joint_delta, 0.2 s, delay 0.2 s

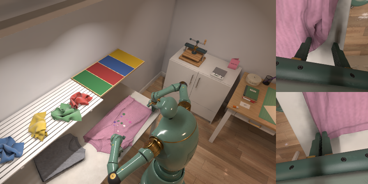R joints 95 65 -94 132 110 -101 6, 403 -262 801, 0 0 -100, 100 3 0, 4. L joints 53 75 -50 136 111 -111 -11, 373 313 799, 0 -1 -100, -97 23 0, 50. Torso joints 200. Base. Camera -153 901 2302, 39 -60 -70, -79 -61 8

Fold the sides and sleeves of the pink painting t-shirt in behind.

R500500500500499500500498 L509482497484502487503480 B500500500
